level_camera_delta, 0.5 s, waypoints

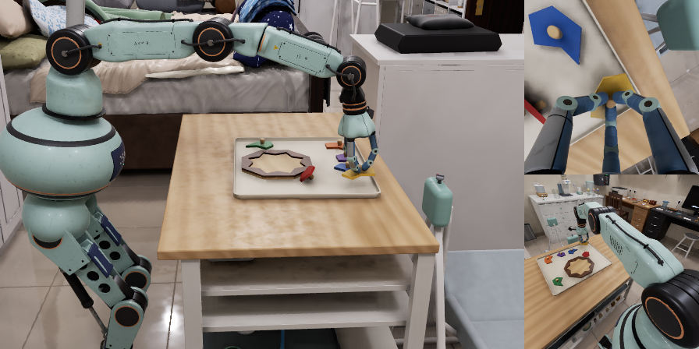R 260 598 1491, 15 99 -2, 48 -9 -87, 9, tips 0 -14 144, 10 4 146, -11 5 145. Base. Camera 661, 0 39 92, 100 -1 0

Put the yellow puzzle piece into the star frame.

R485482515500484500491t500508496i484493491m515493491 B500500500
